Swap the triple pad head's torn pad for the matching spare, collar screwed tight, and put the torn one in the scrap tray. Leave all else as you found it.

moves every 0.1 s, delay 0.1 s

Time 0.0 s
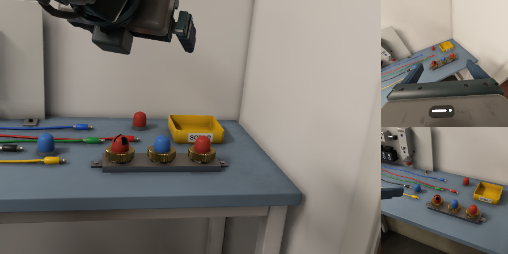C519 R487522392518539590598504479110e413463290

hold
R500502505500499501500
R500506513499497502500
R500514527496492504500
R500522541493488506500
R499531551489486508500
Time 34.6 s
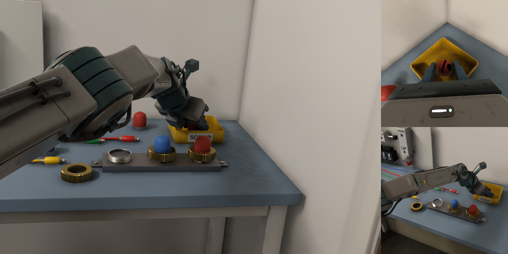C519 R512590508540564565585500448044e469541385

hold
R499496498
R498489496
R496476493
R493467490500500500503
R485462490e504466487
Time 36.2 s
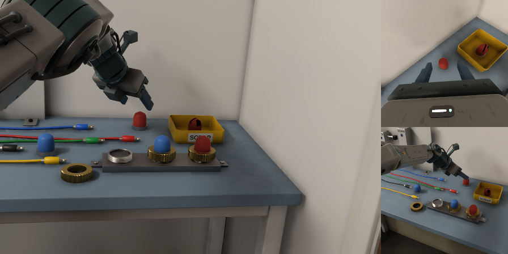C519 R474578508533568566589500455063e459520384

hold
hold
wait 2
R501504501
R503508504
R506516509
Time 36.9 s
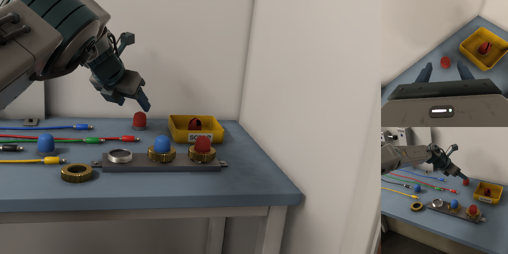C519 R473579508533568566589500455063e459521384

R508521514
R508522514
R506518512
R504511507
R502506504
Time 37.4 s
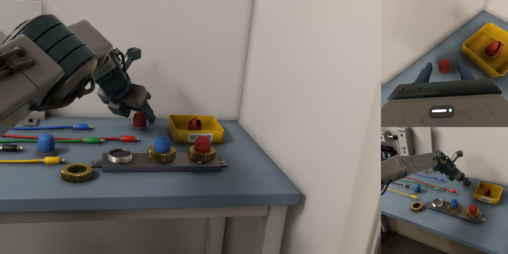C519 R477589514532568566589500455063e457534389

hold
hold
hold
R500499500500500500460
R500500500500500500460
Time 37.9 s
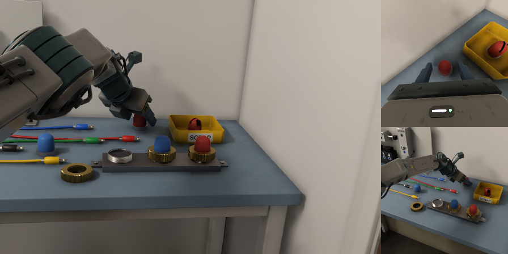C519 R477590515533568566589500455063e456536390

R500500500500500500460
R500500500500500500468
hold
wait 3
R500494500
R500486499
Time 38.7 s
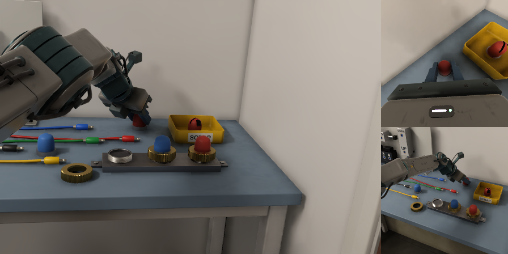C519 R477590515533568566589500455032e456536390

R500472497
R499462492e507476490
R497459478500499500500
R495467463
R494479448500499500500
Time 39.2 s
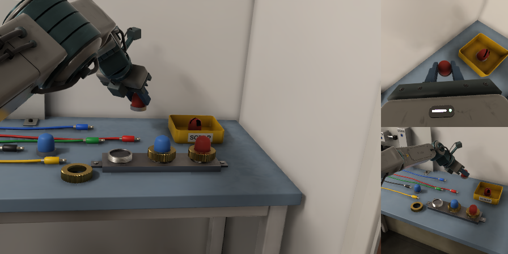C519 R476576512532568566590500456032e459525385

R492492439499499500500
R491499434499498500500e506443454
R490501433e500450455
R491501434499499501500e494455457
R491502435499499501500e490460458
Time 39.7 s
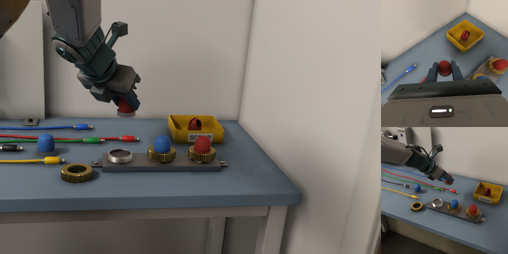C519 R472571478531567567591500458032e463494363

R491507436e491468461
R491513440499499500500e494476466
R492516451499498500500
R495516463
R497513477
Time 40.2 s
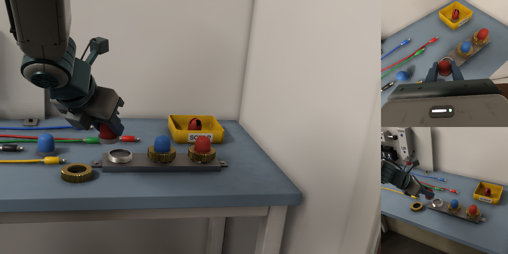C519 R468576448529568568592500461032e460479344

R498508489
R499503496
hold
hold
hold
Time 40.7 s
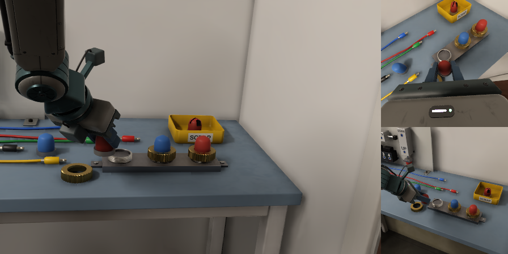C519 R467579444529568567592500461032e461478342

hold
R502500504
R504501509
R508503519
R511505526
R511508526
R509508521
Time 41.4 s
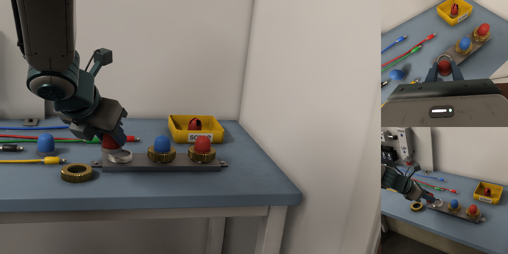C519 R471580451529568567592500461032e463481347

R506506512
R502505506
R501506501
R500507500
R500506500
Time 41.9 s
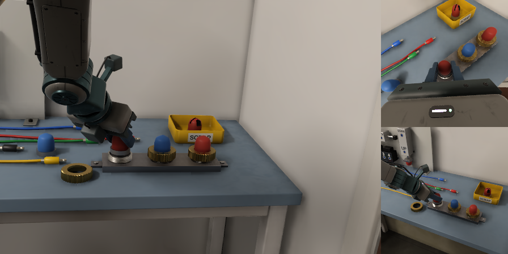C519 R473583457529568567592500461032e466486352

R500504499
R500502499
hold
hold
R500501500500500500519
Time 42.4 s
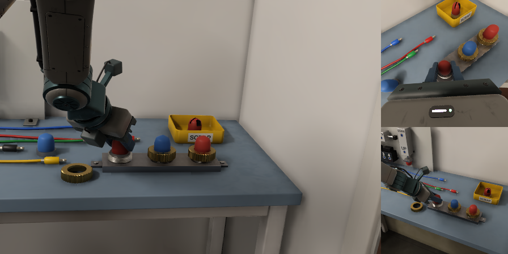C519 R473585457529568568592500461032e467487353

hold
hold
hold
R500497499
R499493497
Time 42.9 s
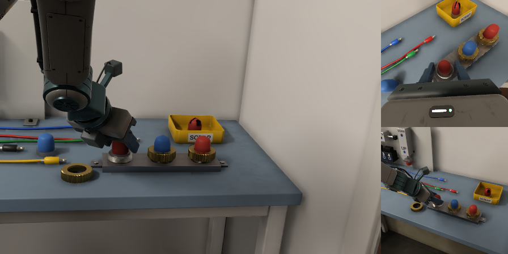C519 R473585457529568568592500461051e467487353

R498484495
R496473492
R495469489498502501503e478477482
R494473488495505502500e477480485
R493483489491509505508e486489492
